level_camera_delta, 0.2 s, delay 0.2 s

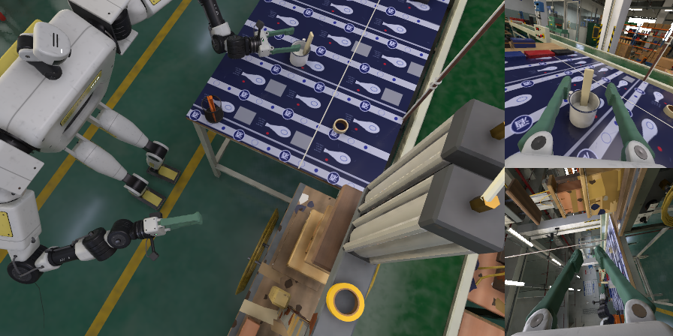R -196 1038 182, 98 0 19, 0 100 0, 26. L 159 1078 942, 96 13 26, 26 0 -97, 74. Camera 1223, -1 95 33, 100 1 0

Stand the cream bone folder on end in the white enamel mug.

R500500500 L488493497500500499500
